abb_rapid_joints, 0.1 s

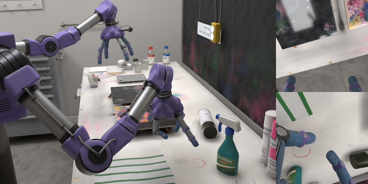R joints 19 38 104 91 -135 66, 583 -445 106, 24 1 -97, 97 -12 23, 38, tips 0 -31 175, 139 0 163, 0 26 173, -140 0 163. L joints 80 -6 37 66 -148 152, 793 152 305, 5 -12 -99, -11 -99 11, 195, tips 0 110 179, 110 0 179, 0 -110 179, -110 0 179. Camera -296 -1204 692, 64 69 -33, 73 -69 -3
T_ROB_R: MoveAbsJ [18.6,38.4,104.4,90.8,-134.5,66.3], vmax, fine, tool0;
T_ROB_R: g_MoveTo 37.8;
T_ROB_R: Set_thumb [0.0,-30.9,174.7];
T_ROB_R: Set_index [138.8,0.1,163.1];
T_ROB_R: Set_middle [-0.1,26.5,173.2];
T_ROB_R: Set_ring [-140.1,0.0,162.9];
T_ROB_L: MoveAbsJ [79.6,-6.0,36.7,66.3,-148.2,152.3], vmax, fine, tool0;
T_ROB_L: g_MoveTo 195.4;
T_ROB_L: Set_thumb [0.0,109.7,178.8];
T_ROB_L: Set_index [109.8,0.0,178.8];
T_ROB_L: Set_middle [0.0,-109.8,178.8];
T_ROB_L: Set_ring [-109.8,0.0,178.8];

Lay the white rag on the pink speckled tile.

T_ROB_R: MoveAbsJ [13.6,40.3,108.2,96.5,-139.5,65.0], vmax, fine, tool0;
T_ROB_R: g_MoveTo 59.6;
T_ROB_R: Set_thumb [0.0,-39.5,178.8];
T_ROB_R: Set_index [145.3,0.1,158.0];
T_ROB_R: Set_middle [-0.2,39.1,178.2];
T_ROB_R: Set_ring [-145.4,0.0,157.9];
T_ROB_L: MoveAbsJ [79.6,-6.1,36.8,66.2,-148.3,152.4], vmax, fine, tool0;
T_ROB_L: Set_middle [0.0,-109.9,178.8];
